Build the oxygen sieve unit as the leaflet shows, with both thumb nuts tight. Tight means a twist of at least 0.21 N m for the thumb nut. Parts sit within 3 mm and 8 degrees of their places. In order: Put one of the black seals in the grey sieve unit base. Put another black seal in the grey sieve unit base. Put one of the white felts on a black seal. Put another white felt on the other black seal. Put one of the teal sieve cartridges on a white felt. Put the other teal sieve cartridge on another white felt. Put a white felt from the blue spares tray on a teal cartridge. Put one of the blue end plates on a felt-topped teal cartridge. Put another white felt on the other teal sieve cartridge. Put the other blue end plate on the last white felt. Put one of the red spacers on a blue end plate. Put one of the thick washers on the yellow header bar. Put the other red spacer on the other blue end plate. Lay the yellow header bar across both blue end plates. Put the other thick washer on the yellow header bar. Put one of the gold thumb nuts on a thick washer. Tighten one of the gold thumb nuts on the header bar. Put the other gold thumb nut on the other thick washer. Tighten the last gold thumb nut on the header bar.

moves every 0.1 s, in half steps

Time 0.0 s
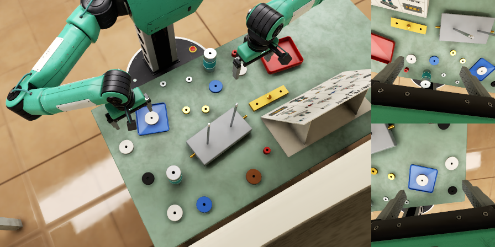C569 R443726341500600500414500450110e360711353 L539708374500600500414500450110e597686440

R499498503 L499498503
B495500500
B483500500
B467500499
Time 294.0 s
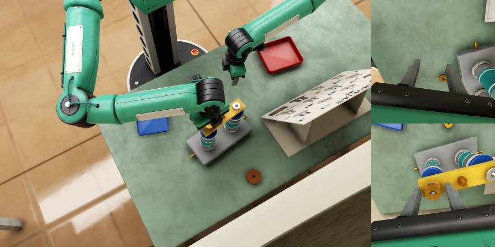C569 R505727334501600500581499558048e413688335 L530754392500600500515500401050e606687443

R499498503500438500500
R499498503500438500500
R498498501499436498500
R498498501499436498500
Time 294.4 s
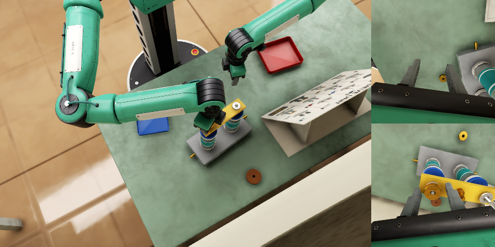C569 R505727334501600500547499588048e412687335 L530754392500600500515500401050e606687443

R499498503500438500500
R501498502498438501500
R501498502498438501500
R499498503500436500500
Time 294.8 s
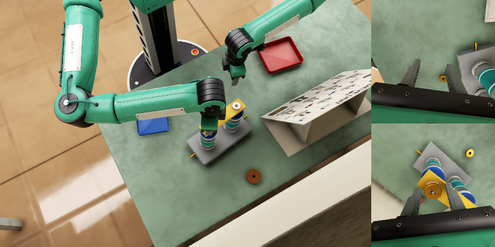C569 R505727333501600500508500600048e413686335 L530754392500600500515500401050e606687443

R498498501500436500500
R498498501500438500500
R499498503500452500500
R499498503500476500500
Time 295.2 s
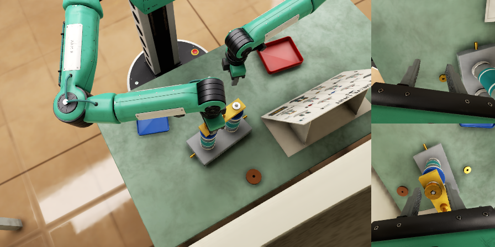C569 R505727334500600500461500592048e412684334 L530754392500600500515500401050e606687443

R498498501
hold
hold
R499498503
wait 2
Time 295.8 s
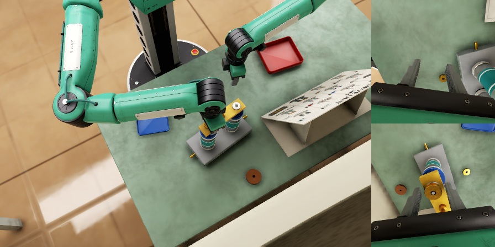C569 R505727333500600500458500591048e412684334 L530754392500600500515500401050e606687443

R499498503500500500494
hold
R499498503500500500494
hold
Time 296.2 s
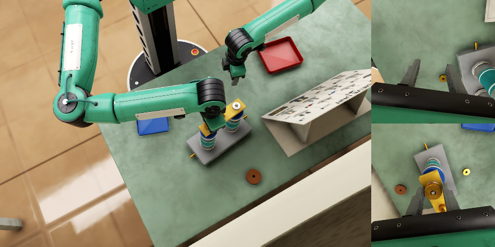C569 R505727334500600500458500591035e412684334 L530754392500600500515500401050e606687443

R498498501500500500494
hold
R498498501500500500494
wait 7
R499498503
hold
hold
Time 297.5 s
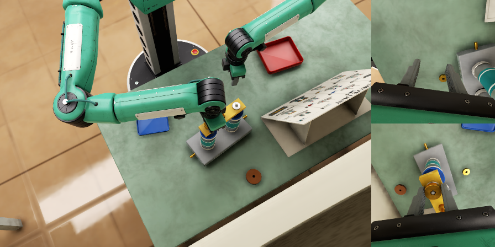C569 R505727334500600500458500591031e412684334 L530754392500600500515500401050e606687443

hold
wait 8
R499498503499518498500
R499498503500548500500
R498498501500572500500
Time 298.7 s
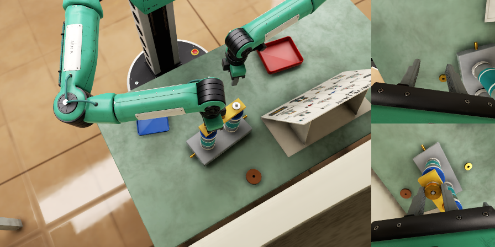C569 R505727334500600500480500598031e412685334 L530754392500600500515500401050e606687443

R498498501500582500500
R498498501500582500500
R499498503500582500500
R499498503500582500500
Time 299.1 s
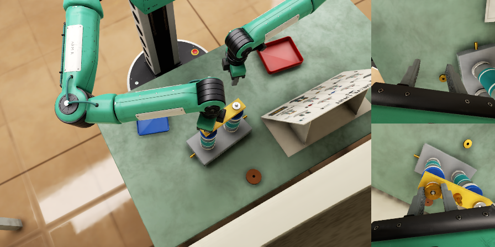C569 R505727334501600500539500592031e413687335 L530754392500600500515500401050e606687443

R499498503500582500500
R499498503500580500500
R498498501500580500500
R498498501500582500500
